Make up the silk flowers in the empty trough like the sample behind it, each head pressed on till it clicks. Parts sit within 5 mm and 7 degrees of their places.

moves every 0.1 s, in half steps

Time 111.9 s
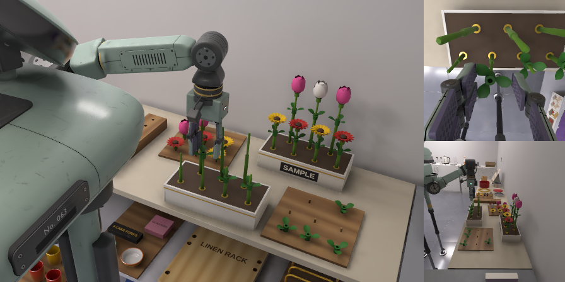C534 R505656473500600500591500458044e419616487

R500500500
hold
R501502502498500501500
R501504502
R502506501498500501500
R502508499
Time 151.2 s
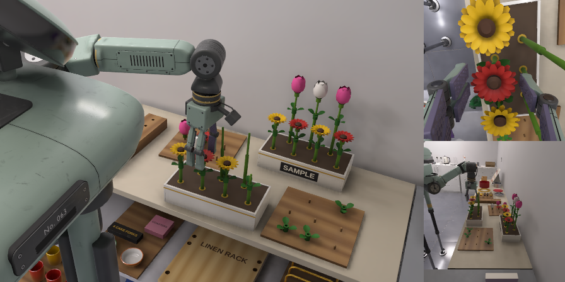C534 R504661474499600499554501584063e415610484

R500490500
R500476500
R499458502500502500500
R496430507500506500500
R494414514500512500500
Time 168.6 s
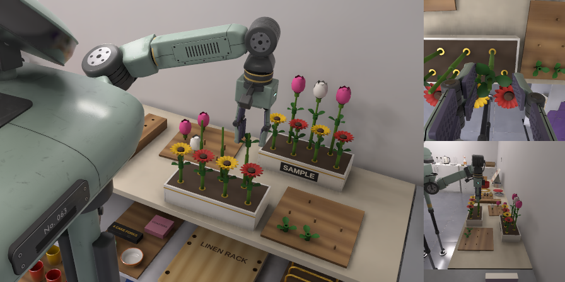C534 R532650476499600499591500458044e448615490

R500540500
R500524500
R500512500
R500506500500500500510
R500504500500500500508
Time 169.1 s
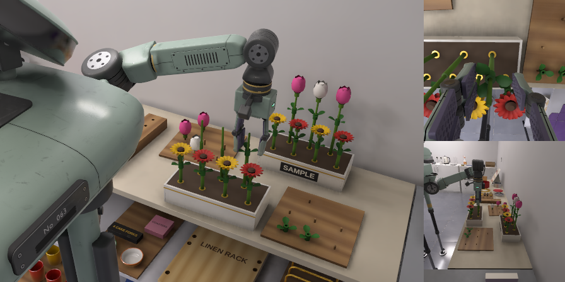C534 R532655476499600499591500458047e447619491

hold
hold
R500498500
R500496500
R500490500
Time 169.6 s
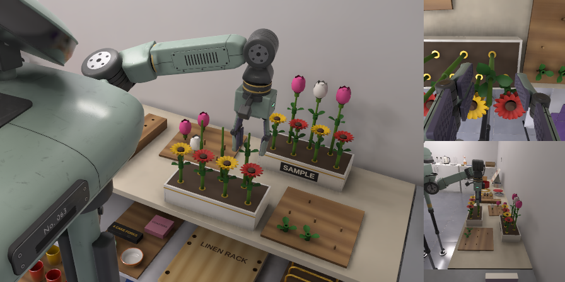C534 R532655476499600499591500458052e447619491

R500472500500498500500
R502454499500492500500
R503442497500480500500
R505438496500470500500
R509442493500464500500
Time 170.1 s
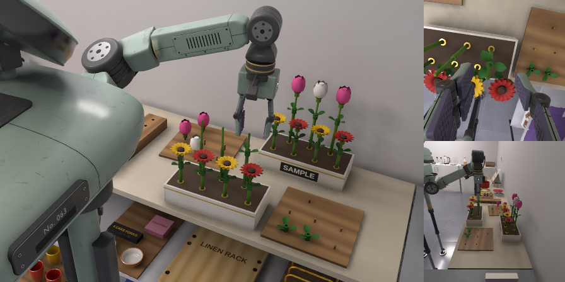C534 R533641476500600499597500474052e449611488

R513452488500462500500
R519474480500462500500
R526494474500462500500
R530512475500462500500
R528524475500462500500
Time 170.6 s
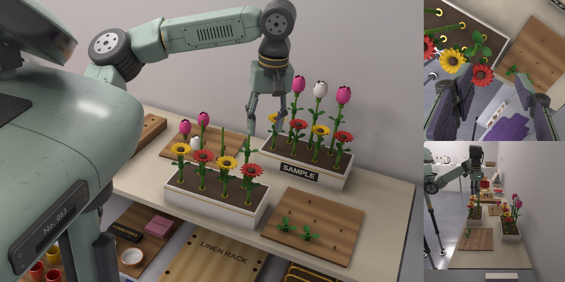C534 R540638470500600499599500511052e454604484

R526532476502462499500
R526532476502462499500e521508500
R525534476500462500500e526522505
R525534478499462498500e524518504
R525534478499464498500
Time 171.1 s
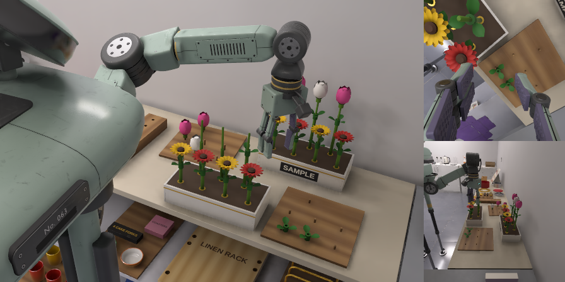C534 R547647463500600500589500545052e460606484

R525532476500464500500
R525532476500464500500e524506495
R525534478500462500500e528524503
R523534479500462500500e528524503
R525532478500462500500e524512497
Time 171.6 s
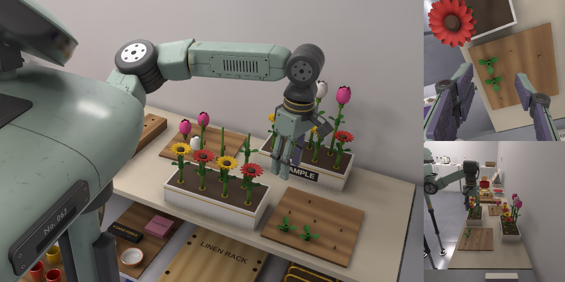C534 R553656457500600500568500573052e468610484

R525532476499462498500
R525534476499462498500
R525534478500462500500e531526500
R525534476500462500500e534532501
R525534478500464500500e528520496
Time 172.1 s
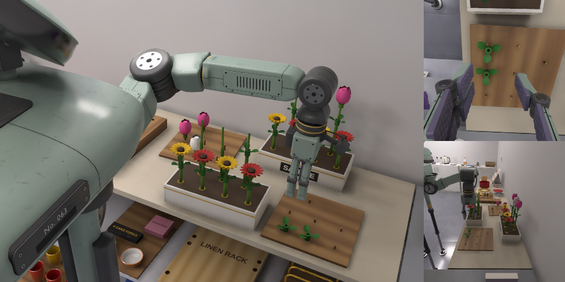C534 R560665451500600500538500593052e475614483

R523534479502462499500
R521536479500462500500
R521538479500462500500
R520544482500464500500
R518548484499468498500
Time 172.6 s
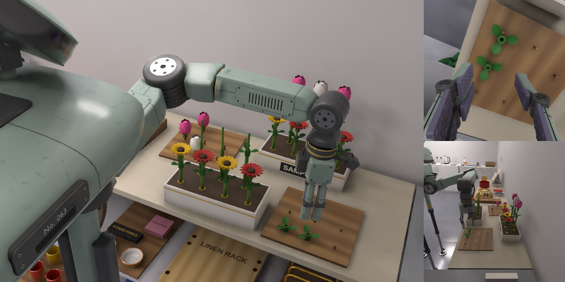C534 R566676446499600500504500600052e482617480

R513548488499478498500
R507544494500488500500
R503526497
hold
R500500500
hold
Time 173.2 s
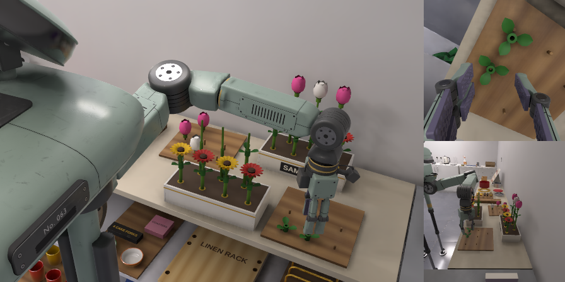C534 R568684444500600500496500600052e485620480

R500504500
R500520500
R500536500
R500538500
R500526500
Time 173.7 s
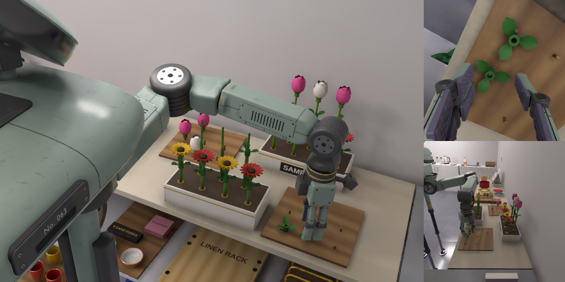C534 R568690445500600500496500600052e485623481

R500514500
R500508500
hold
hold
R500500500500498500488
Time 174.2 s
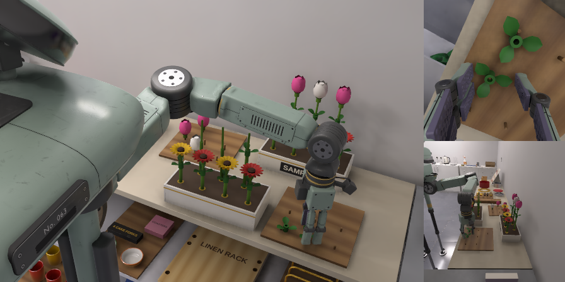C534 R568692444500600500496500600052e485624481

hold
hold
hold
hold
hold
